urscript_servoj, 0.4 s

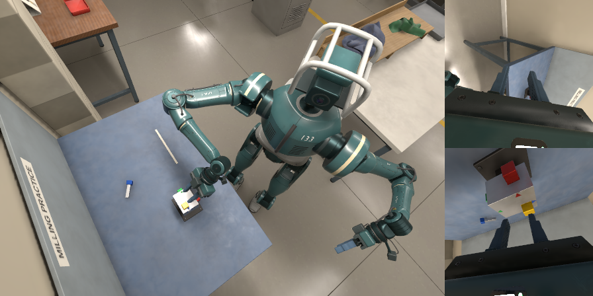R joints 93 41 -101 120 -133 90 -69, 498 -180 157, 62 -24 -75, 45 89 8, 38. L joints -57 49 74 137 -84 67 66, 310 396 209, 66 -31 -69, 57 -38 72, 38. Torso joints 457. Base. Camera 656 3 1092, -40 -20 -90, -60 79 9
servoj([1.6258, 0.7155, -1.7656, 2.1022, -2.3215, 1.5753, -1.1993]) # right
rq_move(167) # right
servoj([-0.9974, 0.8514, 1.2870, 2.3859, -1.4621, 1.1714, 1.1463]) # left
rq_move(167) # left
set_torso([0.457])
set_base([0.000, 0.000, 0.0000])

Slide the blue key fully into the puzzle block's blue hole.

servoj([1.5686, 0.8974, -1.6630, 2.0404, -2.1922, 1.5235, -1.0040]) # right
rq_move(149) # right
servoj([-0.9975, 0.8516, 1.2871, 2.3865, -1.4627, 1.1715, 1.1473]) # left
set_base([0.000, 0.000, -0.0001])
